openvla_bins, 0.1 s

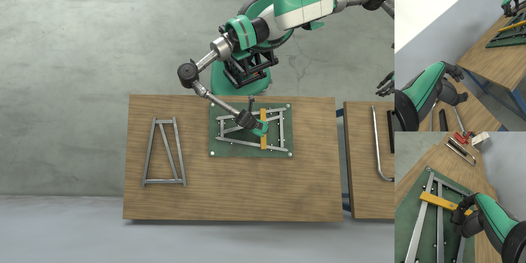R 303 -22 1096, 0 12 99, 97 25 -3, 38, tips 15 20 124, 24 73 125, 6 72 125, -11 43 56, -22 42 51. L 919 -210 1068, -19 49 85, 41 -75 52, 36, tips 15 -21 124, 23 -72 126, 6 -73 126, -10 -41 66, -21 -40 59. Base. Camera 1200, 0 -12 -99

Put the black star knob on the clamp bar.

139 128 131 128 126 122 61 128 128 128 128 129 129 128 128 128 128 128 128 128 128 128 128 128 128 128 128 128 96 128 128 128 128 128 128 128 128 128 128 128 128 128 128 128 128 128 128
